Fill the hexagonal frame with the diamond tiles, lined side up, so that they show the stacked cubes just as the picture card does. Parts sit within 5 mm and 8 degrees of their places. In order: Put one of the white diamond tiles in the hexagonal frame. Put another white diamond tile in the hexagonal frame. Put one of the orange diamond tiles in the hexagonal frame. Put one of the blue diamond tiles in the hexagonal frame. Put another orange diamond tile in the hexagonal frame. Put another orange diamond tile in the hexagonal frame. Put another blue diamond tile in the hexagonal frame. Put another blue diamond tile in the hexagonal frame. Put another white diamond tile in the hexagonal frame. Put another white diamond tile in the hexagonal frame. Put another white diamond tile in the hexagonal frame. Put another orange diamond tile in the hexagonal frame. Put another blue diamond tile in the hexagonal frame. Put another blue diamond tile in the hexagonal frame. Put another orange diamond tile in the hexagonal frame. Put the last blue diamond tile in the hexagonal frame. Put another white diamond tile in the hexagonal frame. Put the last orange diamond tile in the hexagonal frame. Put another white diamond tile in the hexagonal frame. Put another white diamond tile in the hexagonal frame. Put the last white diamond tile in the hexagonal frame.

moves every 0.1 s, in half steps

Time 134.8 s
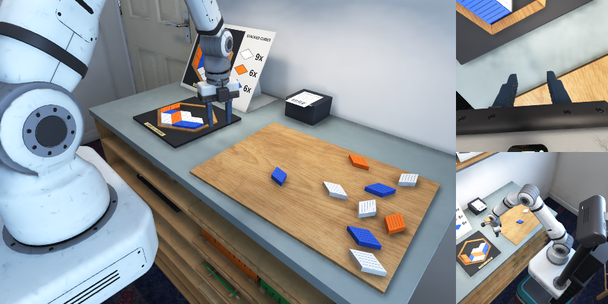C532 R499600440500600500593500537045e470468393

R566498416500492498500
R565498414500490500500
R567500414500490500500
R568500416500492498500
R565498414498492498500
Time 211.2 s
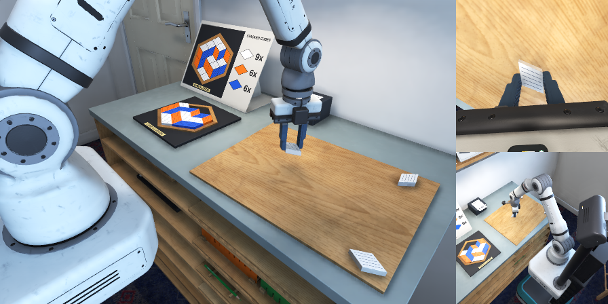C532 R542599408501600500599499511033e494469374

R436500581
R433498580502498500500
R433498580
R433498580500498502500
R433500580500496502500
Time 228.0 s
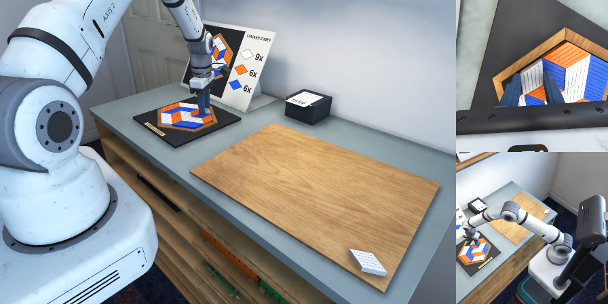C532 R482609485500600500467500406033e462492416

hold
hold
R500500500500500500508
hold
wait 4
R500492500
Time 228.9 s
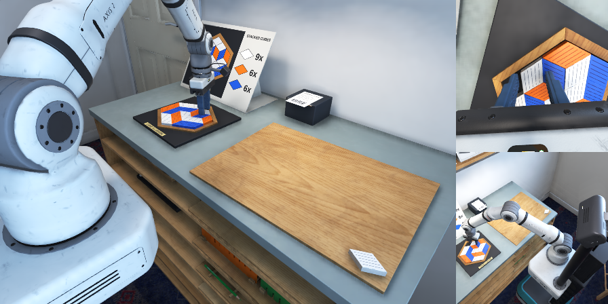C532 R482609485500600500467500406041e462492416

R500484498500500500504
R503472493
R507464486
R518464469
R529474447
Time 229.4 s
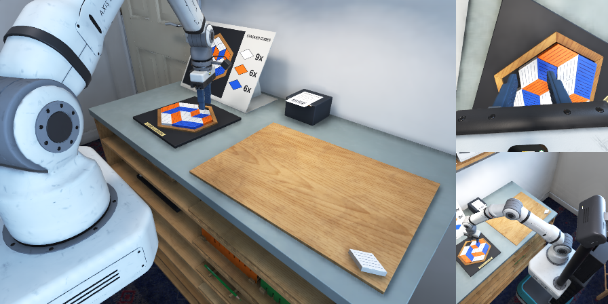C532 R484602482500600500467500406045e462486413

R541486426
R546494412
R549498407
R549498407
R549500407
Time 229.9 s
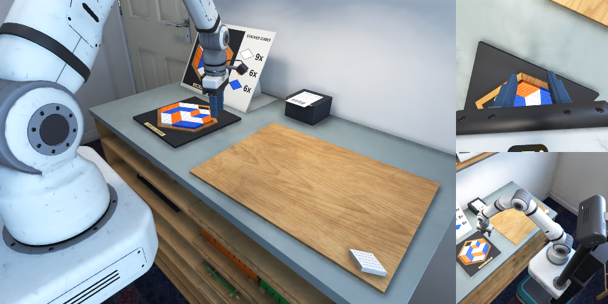C532 R494601462500600500467500406045e469475401

R551500407
R551500407498498500500
R551500407
R549500405
R549498405
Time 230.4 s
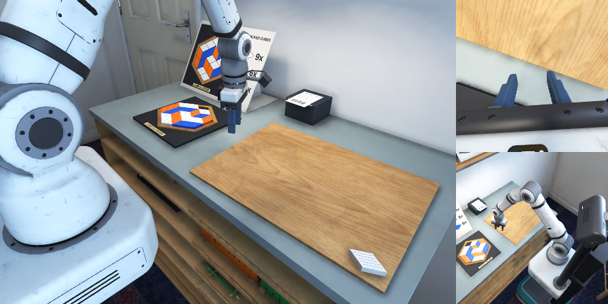C532 R509601434499600500468500405045e477468388

R551496405
R551498407
R552500409
R551500407
R551500407
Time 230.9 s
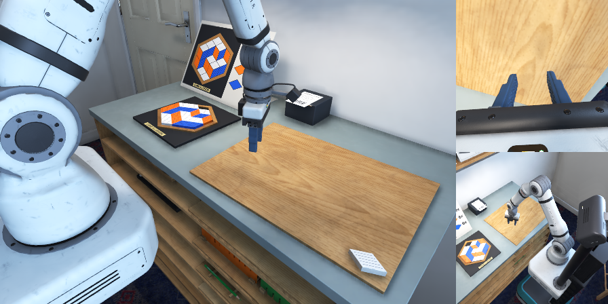C532 R522600408499600500468500405045e485464375

R551500407500498498500
R549500407
R549500407
R551500407
R554500408
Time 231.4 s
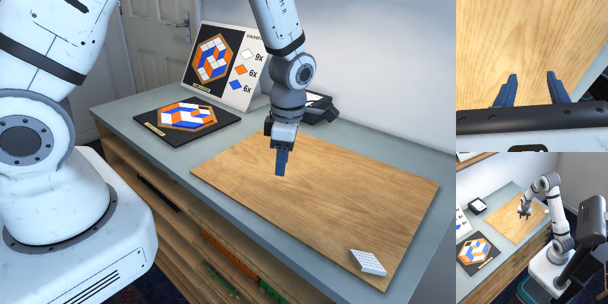C532 R534600386500600500469500405045e493463361

R553500407
R551500405
R549498405
R549498407
R550498409498498500500
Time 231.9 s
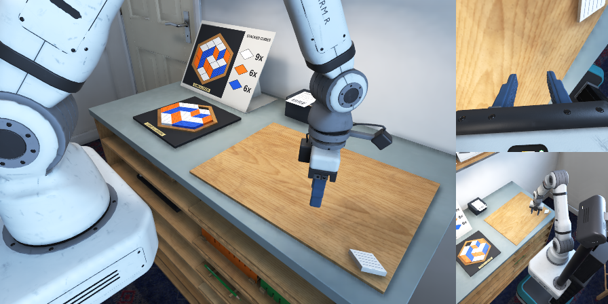C532 R549600358500600500469500405045e500464346

R550500411
R547502414
R544504421
R538508430
R530518442
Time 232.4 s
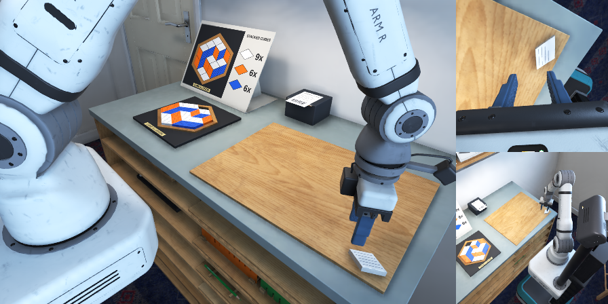C532 R560601337499600500470500405045e506468334

R522530458
R513538475
R506534489
R502528498
R500520500
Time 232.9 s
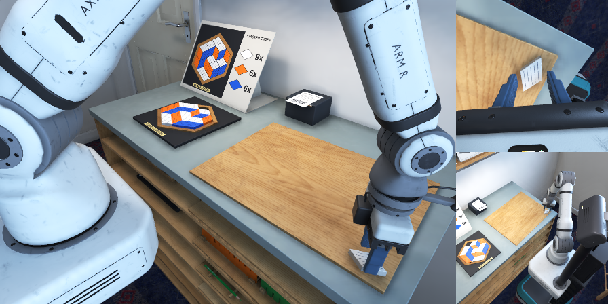C532 R564610329500600500470499405045e512475331

R500514502
hold
hold
hold
R500500498500500500497
hold
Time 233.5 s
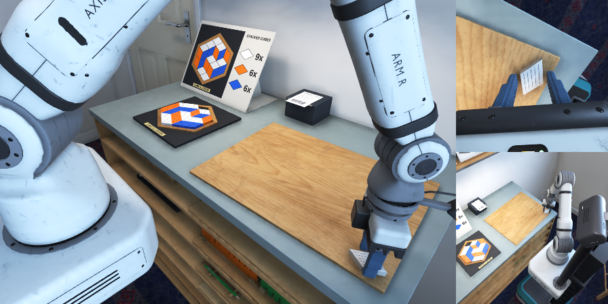C532 R564612329500600499470499405045e513476331

R500500500
R500500500500500500497
R500500500500500500497
R500500500500500500497
R500500500500500500497
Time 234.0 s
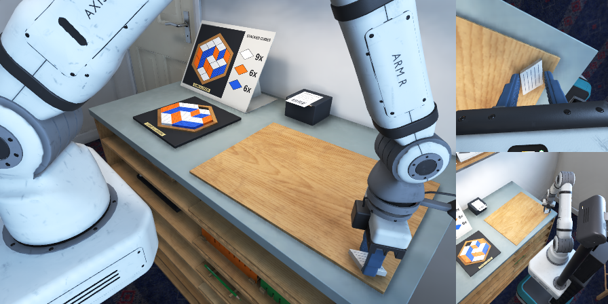C532 R564612329500600499470499405036e513476331

R500500500500500500497
R500498500500500500497
R500498500500500500497
R498500500500500500497
hold
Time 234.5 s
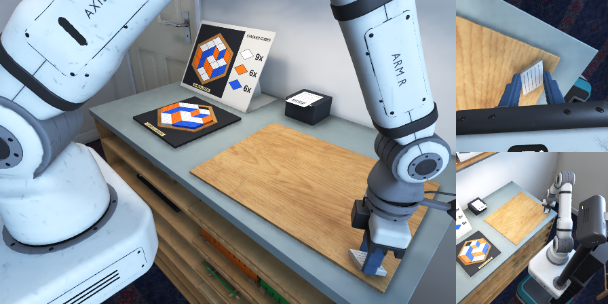C532 R564612329500600499470499405034e513476331

R500500500500500500497
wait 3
R500494500
R500486500
R498472502
R497460507
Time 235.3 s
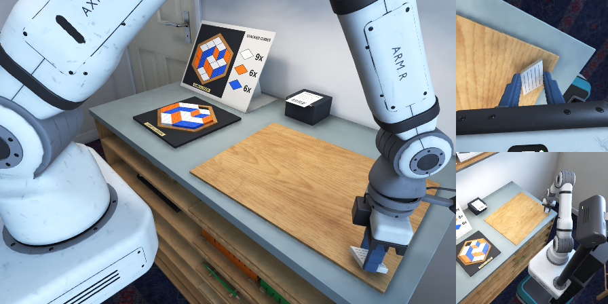C532 R564609329500600499470499405033e511474331

R489456523
R477458544
R465470567
R458482581
R456492587
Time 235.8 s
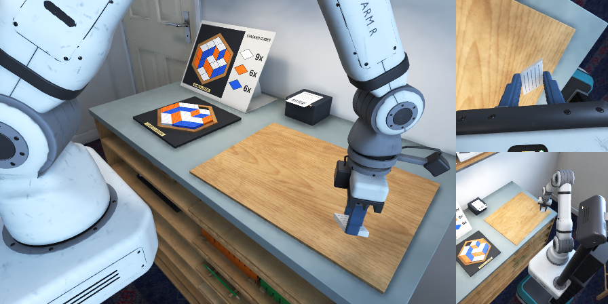C532 R557600343500600499470499405033e503466339

R452496590
R452500592
R451500593
R451500593
R449498593502502500500
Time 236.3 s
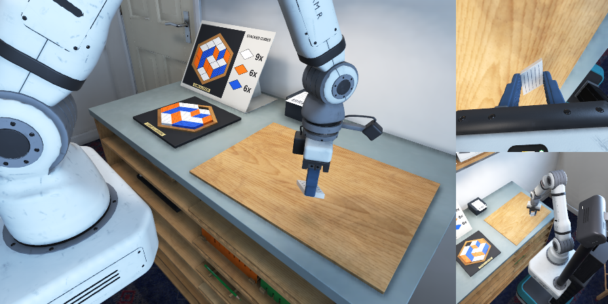C532 R545599368500600499470499405033e497463352

R450500591
R452500590
R452500592
R452500592
R452500592
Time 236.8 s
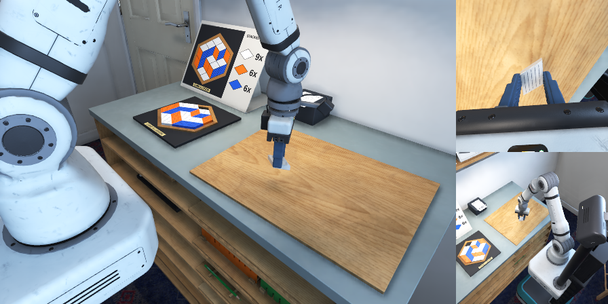C532 R532599393500600499469499405033e490463366

R452500592
R451498593
R451498593
R452498592
R451500593500502502500
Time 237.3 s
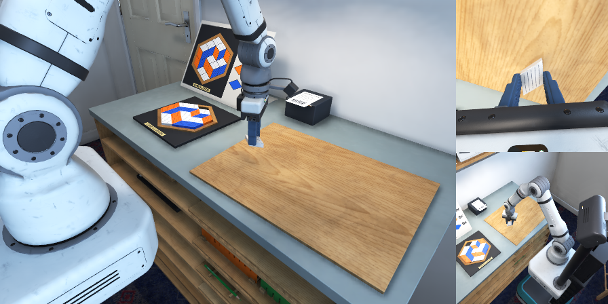C532 R519599418500600499469499405033e482465380

R451500595
R451500593
R452500590502500500500
R452500590
R452500590
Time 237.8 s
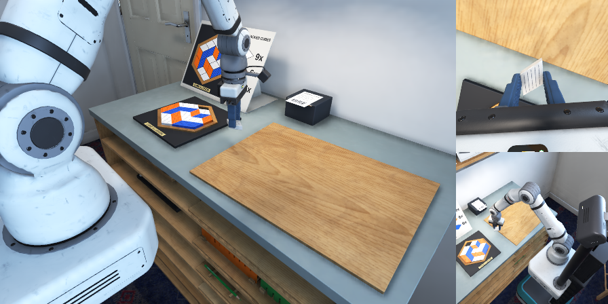C532 R506599443500600499468499405033e475470393

R452500590
R451500593
R451498593
R452500590
R454500588
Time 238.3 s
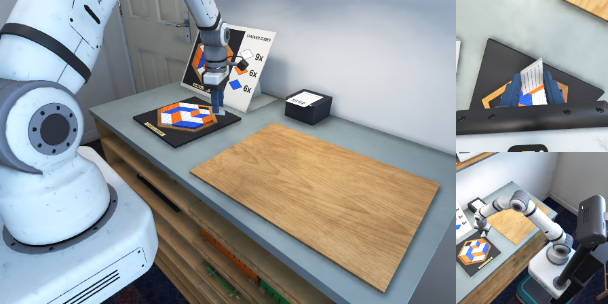C532 R494599468500600499468499405033e467478405

R455500584
R460500578
R466504569
R470508560500502500500
R474512551
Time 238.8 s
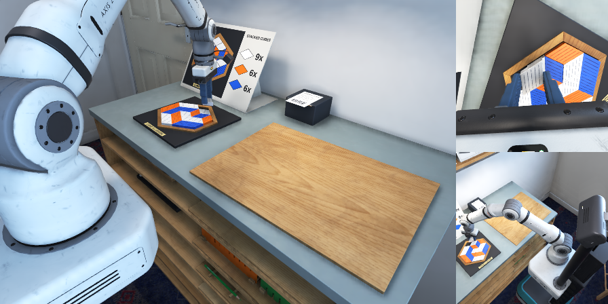C532 R484600487500600499468499405033e462490415

R478516542
R486520528
R491520516
R497516507
R498512502
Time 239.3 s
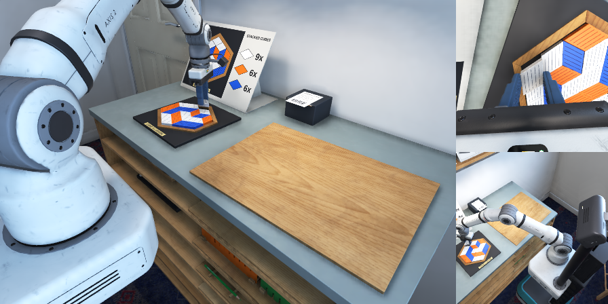C532 R480605495500600499467499406033e460497420

hold
hold
hold
hold
R500502498
hold
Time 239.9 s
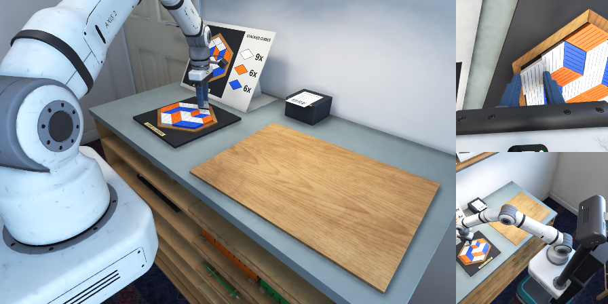C532 R480606495500600499467499406033e460497420

R500506500
R500508500
R500510500
R500510500
R500508500
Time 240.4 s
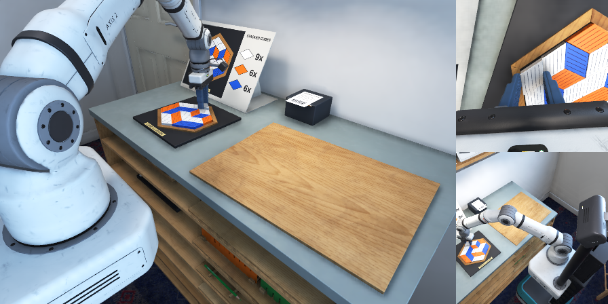C532 R480608495500600499467499406033e460499421

R500506500
hold
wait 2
R500500498500500500508
hold
hold
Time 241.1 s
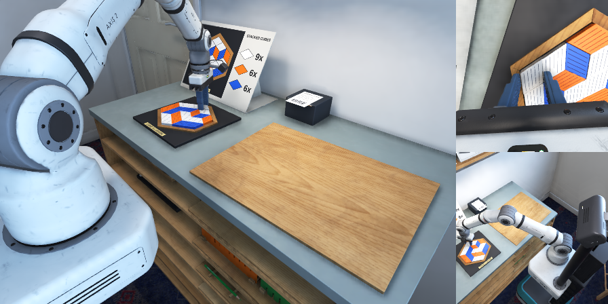C532 R480609495500600499467499406040e461499421

hold
hold
hold
R500494500
R500486500
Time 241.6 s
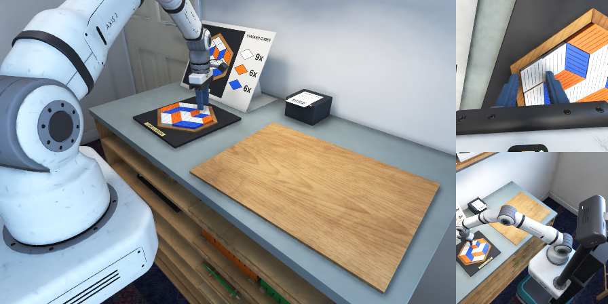C532 R480609495500600499467499406041e461499421

R500472500
R500460498500498500539
R500450490500490500500
R503444477500482500500
R508442461500474500500
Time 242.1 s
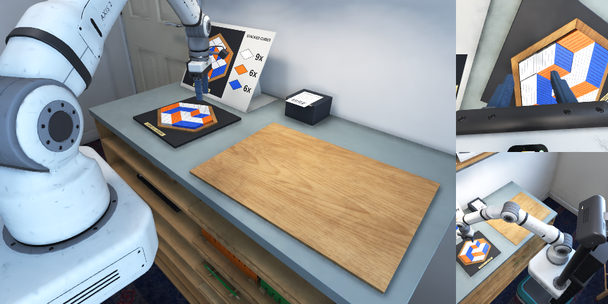C532 R481597492500600500476500403061e460491416

R513442448500468500500
R515446439500466500500
R516450431500466500500
R517456427498464500500
R518460424498464500500
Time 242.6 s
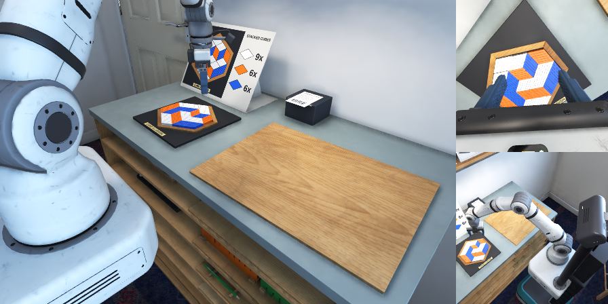C532 R484584476500600500505500400080e460473403

R518464424498464500500
R518466422500464500500
R518468422500464500500
R518470424498466500500
R517474429498468500500
